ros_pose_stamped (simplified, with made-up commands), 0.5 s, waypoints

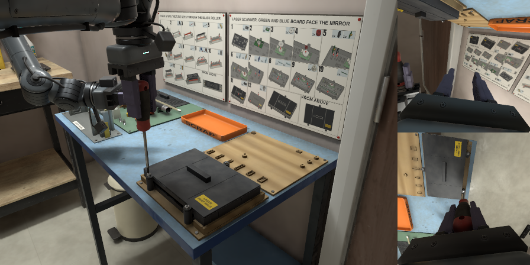R 219 -105 192, -1 0 -100, -96 -29 1, 31. L 317 54 162, 70 -71 0, 71 70 0, 44. Base. Camera -34 -605 385, 56 72 -41, 78 -63 -3
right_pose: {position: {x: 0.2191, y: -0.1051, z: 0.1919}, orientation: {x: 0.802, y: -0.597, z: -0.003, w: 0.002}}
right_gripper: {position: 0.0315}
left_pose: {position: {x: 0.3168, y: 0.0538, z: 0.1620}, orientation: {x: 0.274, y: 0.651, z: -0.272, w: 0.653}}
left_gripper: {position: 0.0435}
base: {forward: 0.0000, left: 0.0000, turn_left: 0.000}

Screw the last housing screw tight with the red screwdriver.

right_pose: {position: {x: 0.2227, y: -0.1026, z: 0.1923}, orientation: {x: 0.997, y: -0.077, z: -0.002, w: 0.001}}
right_gripper: {position: 0.0001}
left_pose: {position: {x: 0.3169, y: 0.0536, z: 0.1620}, orientation: {x: 0.274, y: 0.651, z: -0.272, w: 0.653}}
base: {forward: 0.0001, left: 0.0001, turn_left: 0.000}
